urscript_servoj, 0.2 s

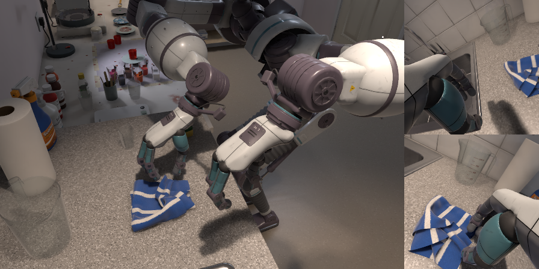R joints 143 -22 -93 84 -114 86 -68, 558 495 199, 5 17 -98, 100 0 5, 34, tips 21 31 153, 30 85 155, 6 86 154. L joints 97 123 -50 112 102 -61 12, 454 704 318, 1 1 -100, -97 -26 -2, 40, tips 21 -28 153, 30 -88 155, 6 -89 155. Torso joints 285. Camera 650 1127 832, -22 -75 -63, -96 28 1
servoj([2.4930, -0.3913, -1.6213, 1.4582, -1.9902, 1.5067, -1.1892]) # right
rq_move(183) # right
set_thumb([0.021, 0.031, 0.153]) # right
set_index([0.030, 0.085, 0.155]) # right
set_middle([0.006, 0.086, 0.154]) # right
servoj([1.6999, 2.1467, -0.8756, 1.9598, 1.7771, -1.0604, 0.2180]) # left
rq_move(168) # left
set_thumb([0.021, -0.028, 0.153]) # left
set_index([0.030, -0.088, 0.155]) # left
set_middle([0.006, -0.089, 0.155]) # left
set_torso([0.285])

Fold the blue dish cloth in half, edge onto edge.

servoj([2.4499, -0.3938, -1.6241, 1.4620, -2.0337, 1.5198, -1.1868]) # right
rq_move(182) # right
set_thumb([0.022, 0.031, 0.153]) # right
servoj([1.6985, 2.1452, -0.8753, 1.9594, 1.7760, -1.0604, 0.2191]) # left
rq_move(169) # left
set_middle([0.006, -0.088, 0.154]) # left
